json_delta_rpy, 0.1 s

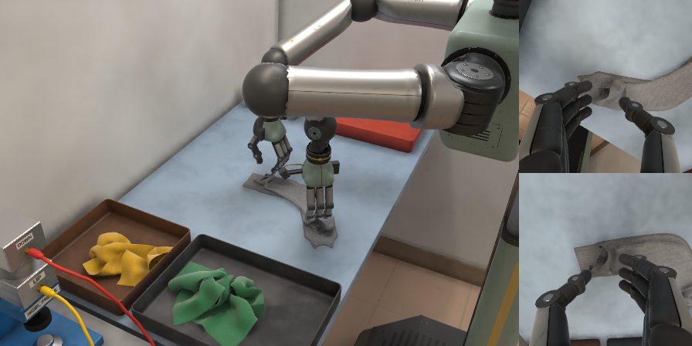R 581 16 79, 0 0 -100, -100 0 0, 40, tips 0 -30 145, 23 28 146, 0 28 146, -23 28 146. L 376 158 86, 0 1 -100, 60 -80 -1, 40, tips 0 29 145, 23 -28 147, 0 -28 146, -23 -28 147. Base. Camera -18 1182 933, 39 -73 -56, -88 -48 0

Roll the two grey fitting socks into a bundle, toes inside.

{"right": {"position": {"x": 0.2, "y": 0.2, "z": -7.1}, "grip": 0.32}, "left": {"position": {"x": 0.3, "y": -5.3, "z": -7.8}, "rotation": {"roll": 0.1, "pitch": -0.1, "yaw": 1.1}, "grip": 0.32}}
